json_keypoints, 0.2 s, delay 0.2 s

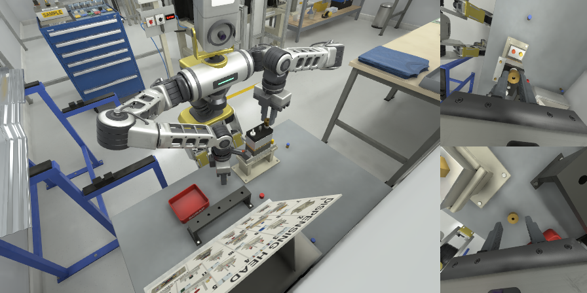R 329 -178 53, 0 0 -100, 86 -51 0, 49. L 337 16 237, 0 0 -100, 99 13 0, 23. Base. Camera 722 -428 714, -58 36 -73, 57 82 -5
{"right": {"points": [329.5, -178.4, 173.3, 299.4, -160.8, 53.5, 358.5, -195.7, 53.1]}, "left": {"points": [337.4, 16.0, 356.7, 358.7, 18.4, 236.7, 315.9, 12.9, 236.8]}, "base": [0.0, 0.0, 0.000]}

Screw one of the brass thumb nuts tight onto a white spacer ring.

{"right": {"points": [329.5, -178.2, 173.5, 299.3, -160.6, 53.7, 358.5, -195.5, 53.3]}, "left": {"points": [336.6, 16.7, 356.7, 364.3, 20.4, 236.9, 310.5, 13.6, 236.6]}}
